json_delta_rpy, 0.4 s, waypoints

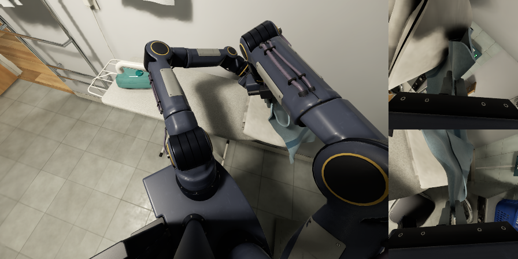R 373 214 1153, 37 -35 -86, 61 -61 50, 7. L 516 339 1027, 51 -79 -33, 66 11 74, 6. Camera 1 58 1584, 20 39 -90, 89 -46 0

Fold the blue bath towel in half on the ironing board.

{"right": {"position": {"x": 18.8, "y": -14.7, "z": 8.6}, "rotation": {"roll": 0.9, "pitch": -0.5, "yaw": 0.4}, "grip": 0.05}, "left": {"position": {"x": 19.8, "y": 3.1, "z": 38.5}, "rotation": {"roll": 14.2, "pitch": 0.4, "yaw": -5.7}, "grip": 0.02}}
